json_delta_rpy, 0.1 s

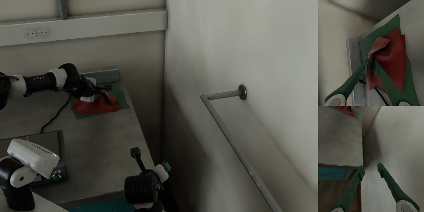R 595 -76 1002, 78 22 -58, 59 -58 57, 43. L 925 436 943, 72 29 -63, -59 -23 -78, 3. Camera -129 -471 1878, 70 39 -59, 49 -87 2

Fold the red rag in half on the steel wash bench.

{"right": {"position": {"x": 0.0, "y": 0.1, "z": 0.0}}, "left": {"position": {"x": 1.2, "y": 0.5, "z": -0.1}, "rotation": {"roll": 0.0, "pitch": 0.1, "yaw": -0.5}, "grip": 0.04}}
